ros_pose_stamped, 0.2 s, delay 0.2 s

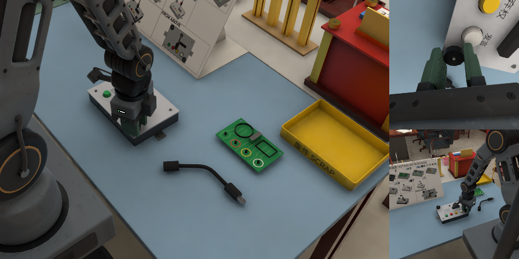R 353 81 58, 0 0 -100, 88 48 0, 27. Base. Camera 10 -482 787, 45 48 -75, 76 -65 4
pose: {position: {x: 0.3530, y: 0.0813, z: 0.0578}, orientation: {x: -0.511, y: -0.860, z: 0.000, w: 0.001}}
gripper: {position: 0.0268}
base: {forward: 0.0000, left: 0.0000, turn_left: 0.000}

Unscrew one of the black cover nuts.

pose: {position: {x: 0.3535, y: 0.0824, z: 0.0577}, orientation: {x: -0.100, y: -0.995, z: 0.001, w: 0.000}}
gripper: {position: 0.0000}
base: {forward: 0.0001, left: 0.0000, turn_left: 0.000}
